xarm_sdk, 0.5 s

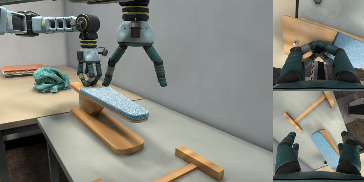R 445 -76 1010, 0 0 -100, -95 33 0, 112, tips 18 -66 131, 19 66 131, -19 66 131, -19 -66 131. L 391 290 929, -1 0 -100, 48 -88 0, 0, tips 21 3 126, 19 -8 130, -19 -8 129, -19 9 130. Base. Camera 269 -561 1115, 34 91 -25, 94 -34 1
right.set_servo_cartesian([444.6, -76.0, 1009.7, 179.9, -0.1, -109.1])
right.set_gripper_position(850)
right.move_thumb(18.5, -66.0, 130.8)
right.move_index(18.6, 66.5, 131.4)
right.move_middle(-18.6, 65.6, 130.9)
right.move_ring(-18.6, -66.0, 131.4)
left.set_servo_cartesian([390.5, 290.4, 928.8, -179.9, 0.5, 28.5])
left.set_gripper_position(0)
left.move_thumb(20.9, 2.8, 126.5)
left.move_index(18.6, -8.0, 129.6)
left.move_middle(-18.6, -7.6, 129.4)
left.move_ring(-18.6, 8.9, 129.6)
base.move(0.0, 0.0, 0.0)

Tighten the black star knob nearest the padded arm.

right.set_servo_cartesian([444.1, -76.5, 1009.9, 179.9, 0.0, -109.1])
right.move_thumb(18.5, -66.4, 130.9)
right.move_index(18.6, 66.7, 131.4)
right.move_ring(-18.6, -66.5, 131.3)
left.set_servo_cartesian([389.9, 289.8, 931.1, -180.1, 0.3, -33.2])
left.move_thumb(18.8, -10.5, 118.0)
left.move_index(19.6, 23.3, 107.3)
left.move_middle(-17.6, 21.8, 108.8)
left.move_ring(-18.6, -22.2, 108.5)
base.move(0.0, -0.1, 0.0)
